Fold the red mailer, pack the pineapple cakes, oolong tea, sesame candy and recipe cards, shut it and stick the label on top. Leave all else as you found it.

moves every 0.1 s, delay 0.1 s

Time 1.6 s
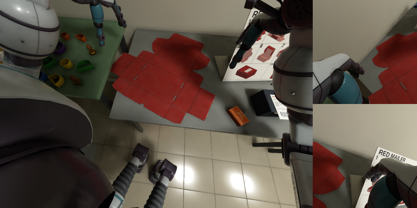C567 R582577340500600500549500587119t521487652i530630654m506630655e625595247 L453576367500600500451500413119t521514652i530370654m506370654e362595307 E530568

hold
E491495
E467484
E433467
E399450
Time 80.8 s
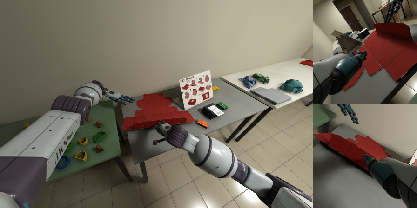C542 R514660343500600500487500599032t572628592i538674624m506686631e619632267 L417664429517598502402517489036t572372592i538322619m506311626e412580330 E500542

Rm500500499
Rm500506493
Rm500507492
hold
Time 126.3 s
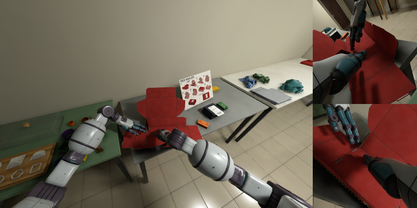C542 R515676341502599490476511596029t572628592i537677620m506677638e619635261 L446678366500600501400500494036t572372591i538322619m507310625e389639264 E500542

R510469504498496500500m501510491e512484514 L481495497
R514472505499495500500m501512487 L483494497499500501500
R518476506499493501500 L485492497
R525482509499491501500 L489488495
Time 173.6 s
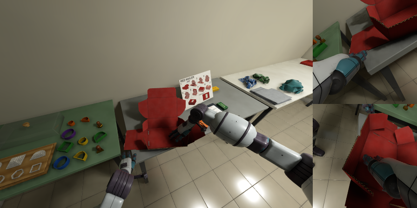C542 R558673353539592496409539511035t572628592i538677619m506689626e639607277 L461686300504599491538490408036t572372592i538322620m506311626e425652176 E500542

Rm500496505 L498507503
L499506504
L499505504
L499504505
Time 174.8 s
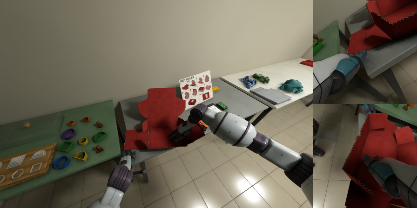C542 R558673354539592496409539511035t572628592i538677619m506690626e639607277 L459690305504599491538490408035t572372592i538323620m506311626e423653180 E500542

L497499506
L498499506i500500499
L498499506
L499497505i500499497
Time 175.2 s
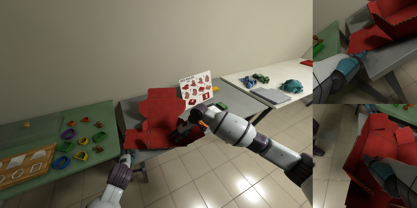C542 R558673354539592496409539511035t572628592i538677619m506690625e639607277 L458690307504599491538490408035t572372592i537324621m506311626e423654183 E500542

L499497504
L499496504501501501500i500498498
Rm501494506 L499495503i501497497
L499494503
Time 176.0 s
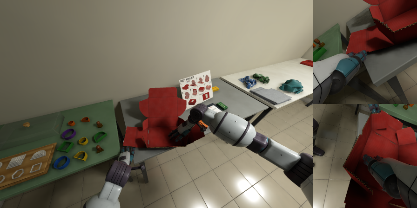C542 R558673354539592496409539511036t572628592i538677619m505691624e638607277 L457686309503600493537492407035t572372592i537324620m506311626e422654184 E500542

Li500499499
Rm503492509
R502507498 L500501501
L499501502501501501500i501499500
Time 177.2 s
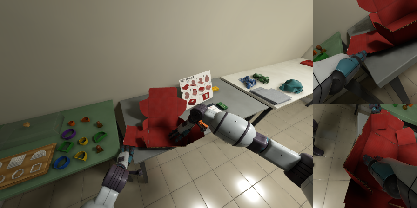C542 R557673354539592496409539512035t572628592i538677619m506690625e638607277 L455686311500600501529501404034t572372592i537325622m506311626e417652181 E500542

L494496500504509501500i501496494
L493495500504509501500i501495493
L493495501504510501500i500494493m501499499
L493494502503510500500
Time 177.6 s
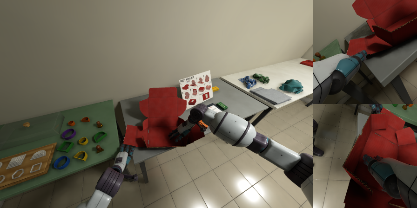C542 R558673354539592496409539512035t572628592i538677619m506690625e639607277 L452684311499600507516508402033t572372592i537327625m506311626e404647179 E500542

Rm504491509 L492493502503511500500i500495493e462484504
L492493503503511500500i501495493
L491493503502512499500i501495493
Rm504491510 L491493503502512499500i501495492
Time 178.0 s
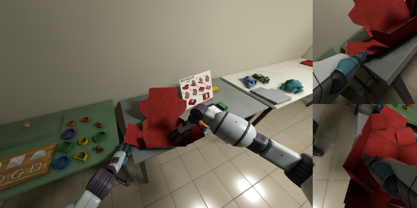C542 R557673354539592496409539512035t572628592i538677619m506690626e639607277 L448681311500599511500511401034t572372592i537326624m506310625e389640181 E500542

L490493503502512500500i501495492
L491493504502512499500i501495491
L492493504501512499500
L492493505501512499500i501497492
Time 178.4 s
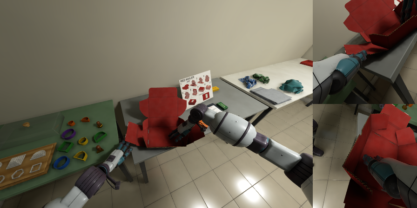C542 R557673354539592496409539512035t572628592i538677619m506690626e639607277 L445678313502599513485513402036t572372592i537323620m506310625e377633184 E500542

L493492507501512499500i501497493
Rm503491509 L493491508501512499500i500498497
L493492509501512499500
L493492509500512499500i500499501
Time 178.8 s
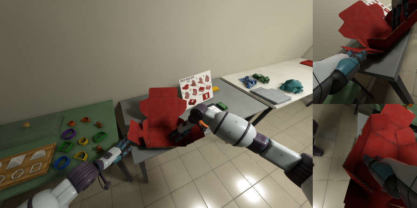C542 R557673354539592496409539512035t572628592i538677619m506690626e639607277 L442675315504599514468515406036t572372592i538321614m506310625e362622192 E500542

L493491510500512499500i500500501
L494491510500512500500
L494492509500512499500i499500501
L494492509500512499500
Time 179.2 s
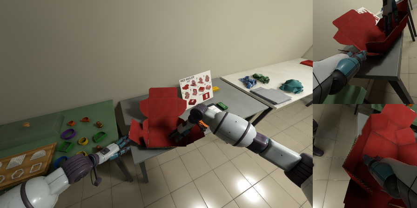C542 R557673354539592496409539512035t572628592i538677619m506690626e639607277 L439671319507599513450515415036t572372592i538322616m506310625e347606206 E500542

L494491509500511499500i499500501
L496494506500508499500
L499497503500504499500i501499499
Li501499499
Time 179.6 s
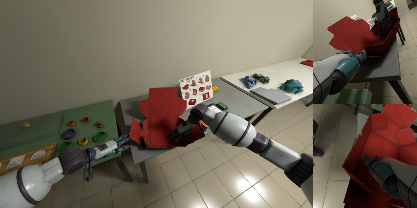C542 R557673354539592496409539512035t572628592i538677619m507689626e639607277 L438668321509599513441516421036t572372592i537322618m506310625e340596213 E500542

Li501499500
Li501501501
L501498504500503500500i501501501
L501496509500507500500
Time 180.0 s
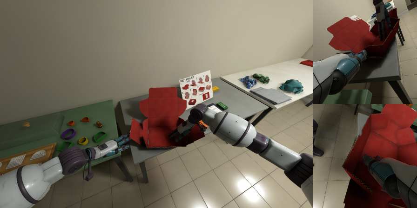C542 R557673354539592496409539512035t572628592i538677619m506689626e639607277 L438668321510599513441516421036t572372592i537323619m506310625e340595214 E500542

L501493513500510500500i502500500
L501493513500511500500
L501492513500511500500
L501492513500511500500
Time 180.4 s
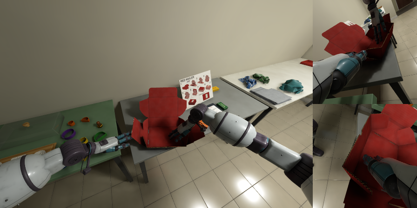C542 R557673354539592496409539512035t572628592i538677619m507689626e639607277 L438666326511599512430516430035t572372592i538324620m506310625e337590222 E500542

Rm502492509 L502492513500511499500
L503493512500511499500
L503493513499510500500i500498499
L504494513499510500500
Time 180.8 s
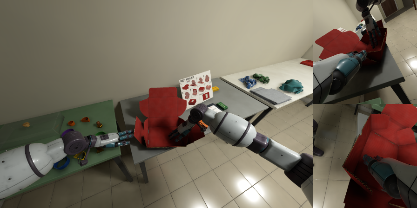C542 R558673354539592496409539512035t572628592i538677619m506690626e639607277 L439662331512599510419516443035t572372592i538324621m506310625e337587232 E500542

L505494514500510500500i500498498
L506495513500509500500
L507494513500509500500i500498497
L507495513499508500500
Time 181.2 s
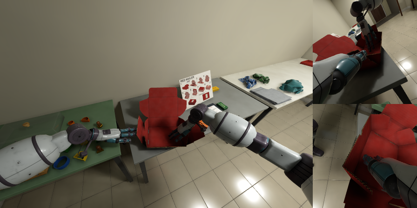C542 R558673354539592496409539512035t572628592i538677619m506690626e639607277 L441660337514599508412516455035t572372592i538325622m506310625e339592238 E500542

Rm503491509 L507495514499508500500
L508496514499508500500i500499498
L508496514500508501500i500500499
L508496514500508501500
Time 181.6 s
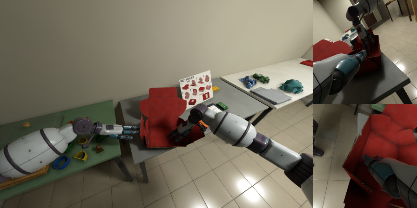C542 R557673354539592496409539512035t572628592i538677619m506689626e639607277 L444658341514599506408515464034t572372592i537325623m506311626e342596243 E500542

L509495513500507500500i500500499
L510496512499507500500i500496494
L511498511499507501500
L512499511500506501500
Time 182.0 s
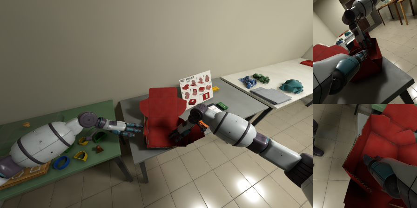C542 R557673354539592496409539512035t572628592i538677619m506689626e639607277 L448656346514599504404515475033t572372592i537327626m506311626e347601250 E500542

L513500510500505500500m500499499
L513501508500505500500
L513501509500504500500
Rm503492509 L514501509500504500500
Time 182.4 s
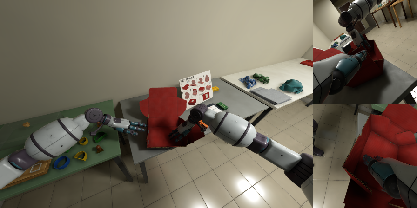C542 R557673354539592496409539512035t572628592i538677619m506689626e639607277 L452656350514599503403515482034t572372592i537326624m506310626e352606257 E500542

L514501510500504501500
L514501509500504501500
L514501509500504500500
Rm503492508 L513502508499504500500m500499499
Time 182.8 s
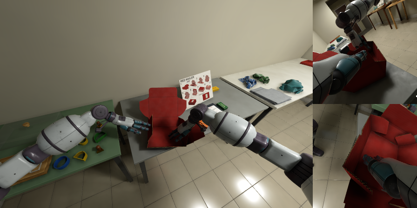C542 R558673354539592496409539512035t572628592i538677619m506690626e639607277 L458656353514599502402514488034t572372592i537326624m507310626e356609263 E500542

L510501506500503500500
Lm499499498
Lm499499497
L500501500m499499498
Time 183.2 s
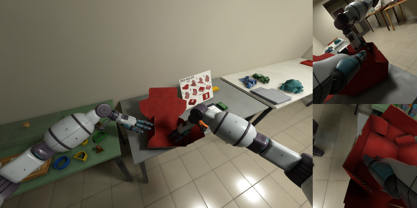C542 R558673354539592496409539512035t572628592i538677619m507690626e639607277 L461656355515599502401515491034t572372592i537326624m506310625e360611267 E500542

Rm502492509 Lm499500499
Lm500501500
L499501500m500501501
L492500499499499501500
L486500497499498501500m500501502
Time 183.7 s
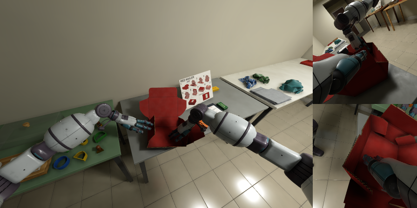C542 R558673354539592496409539512035t572628592i538677619m506690626e639607277 L461657355515599502402515491034t572372592i537326624m506310624e360611267 E500542

L483499496500497501500
L484499496500497500500
L484499497500497500500m500501502
Rm502492508 L484501497500497501500m500501502
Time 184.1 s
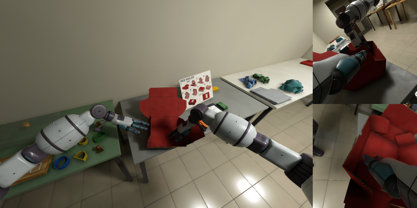C542 R558673354539592496409539512035t572628592i538677619m506690626e639607277 L455656353515599502402515488033t572372592i537326624m506311626e356608263 E500542

L484501497500496501500m500500501
L484502497500496501500m500499499
L484503496499496501500
L485503495499496501500e489488489
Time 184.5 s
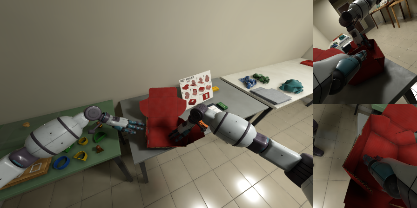C542 R557673354539592496409539512035t572628592i538677619m506690626e639607277 L448656352514599503403514482033t572372592i537326624m506311627e351605257 E500542

L486503495499496501500m500499499
L486504495500495501500
L486505495500495501500
L486505495500495501500
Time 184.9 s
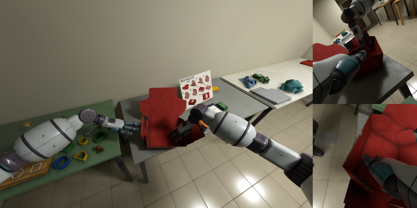C542 R557673354539592496409539511035t572628592i538677619m506690626e639607277 L441658349512599503404513475034t572372592i537326624m506310625e346600251 E500542

Rm503492508 L486506496499495502500
L486508496499494502500
L487510495500493502500
Rm503491509 L488511495500493501500
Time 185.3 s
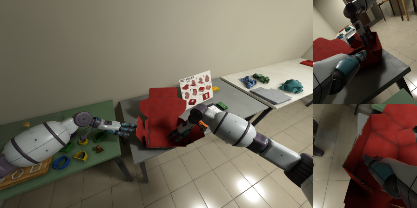C542 R557673354539592496409539512035t572628592i538677619m506690625e639607277 L435660347510599503406510467034t572372592i537326624m506310625e343596247 E500542

L489512495499492501500
Rm503491510 L489512495499492501500
Rm503490510 L490512495499491502500m500501500
L492510496500491502500
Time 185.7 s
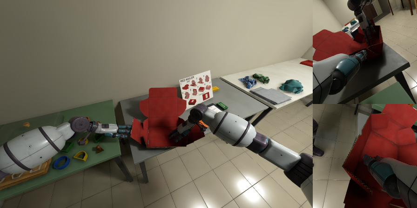C542 R557673354539592496409539512035t572628592i538677619m507689625e639607277 L430665345508600503410509457034t572372592i537326624m506310625e341594242 E500542

Rm502491509 L494508497500492502500
Rm502491510 L494505498500492501500
Rm502490510 L495504499499492501500
Rm502490510 L496503500499492501500
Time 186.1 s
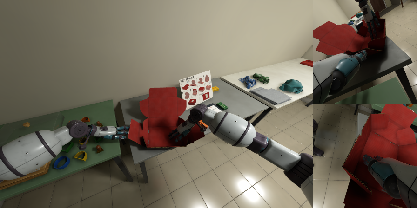C542 R557673354539592496409539512035t572628592i538677619m506689626e639607277 L428668344506600504415507447033t572372592i537326624m506311625e340592240 E500542

Rm502491510 L496502501499492502500
L497502501500493502500
L498501500500496501500
hold
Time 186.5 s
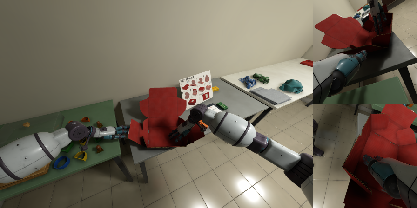C542 R557673354539592496409539512035t572628592i538677619m506689626e639607277 L426669343503600503422504438034t572372592i537326624m506311625e339591238 E500542

hold
Rm503491509
hold
Lt502501500i501495495
Lt503504501
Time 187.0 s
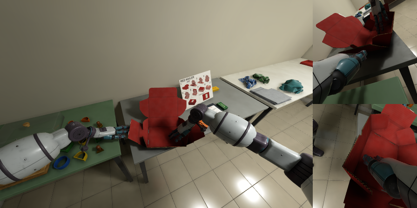C542 R557673354539592496409539512035t572628592i538677619m506689626e639607277 L426669343503600503422504437034t572372592i537326624m506311625e339591238 E500542

Li501496494
Rm502492509 Lt525516503i500500499
Lt527516502
Lt526517501
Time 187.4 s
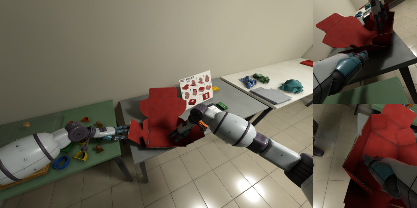C542 R557673354539592496409539512035t572628592i538677619m506689626e639607277 L426669343503600503422504437041t579377593i538322618m506311625e339591238 E500542

Rm502492508 Lt522519499
Rm503493507 Lt520519498
Lt518519497
Rm503492508 Lt515522500
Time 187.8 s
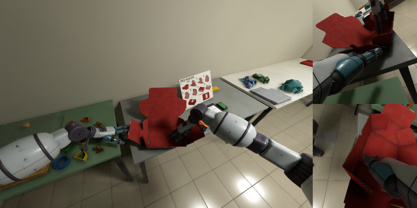C542 R557673354539592496409539512035t572628592i538677619m506690626e639607277 L426669343503600503422504437064t612401594i538323619m506311625e339591238 E500542

Lt512529505
Lt509534511
Lt505536513
Rm502492509 Lt501537512
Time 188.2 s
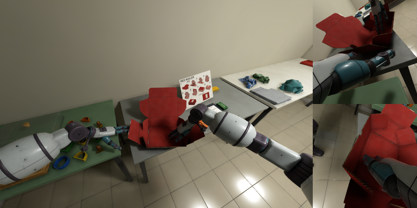C542 R557673354539592496409539512035t572628592i538677619m506690625e639607277 L426669343503600503422504437095t629432598i538323619m506311625e339591238 E500542

L503499502498496498500t500536507
L506497504495491495500t500534501
L508496505493487493500t499533498
L509497506493485492500t497533496
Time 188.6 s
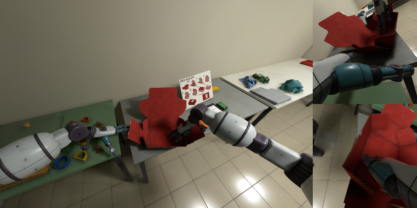C542 R558673354539592496409539512035t572628592i538677619m506690626e639607277 L427668344506600500426505433119t630476610i538323619m506311625e339592238 E500542

L510497506494485492500t497532493
L509495506494485492500t495528493
L508495505494486492500t494520497
Rm502492508 L508497505494487493500t491513502
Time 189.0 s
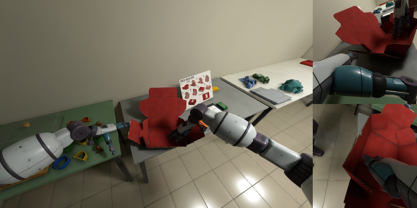C542 R558673354539592496409539512035t572628592i538677619m506690626e639607277 L431666346518598493443505418119t627515603i538323619m506311625e341596238 E500542

L508497505495489494500t491511503
L507497505495490494500t489512504
L506497504496491495500t487508507
L506498503497492496500t489506506
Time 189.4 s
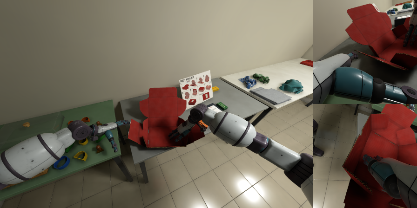C542 R557673354539592496409539512035t572628592i538677619m506689626e639607277 L435664347529595489457503410119t617527608i538323619m506311625e343599238 E500542

L505498502498494497500t486506508
L503499502498495498500t483505511
L501500501498497498500t482504511
Lt484504508
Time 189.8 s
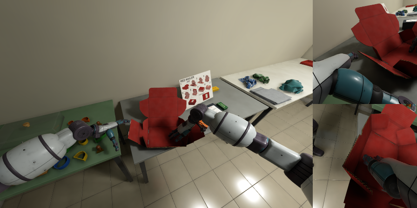C542 R557673354539592496409539512035t572628592i538677619m506690626e639607277 L437663348535593488467501406119t600534619i538323619m506311625e344601237 E500542

L500501500500500500500t485506504
Lt486504504
Lt486502505
Rm502492509 Lt483501506
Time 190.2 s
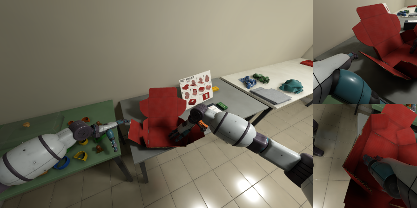C542 R557673354539592496409539512035t572628592i538677619m506690626e639607277 L437663348536593488467501405119t579539629i538323619m506311625e344601237 E500542

Lt486501505i499501502m500500501
Lt481503503i497506505m500505504
Lt474505500i495508507m500515507
Lt468505496i494515509m500522505
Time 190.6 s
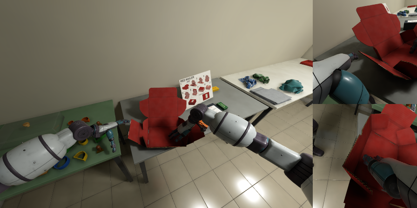C542 R557673354539592496409539512035t572628592i538677619m506690626e639607277 L437663348536593488467501405119t560540636i537324621m506312627e344601237 E500542

Lt475503495i495511506m500519501
Li497508504
Lt492500498m500506499
Lt494500498
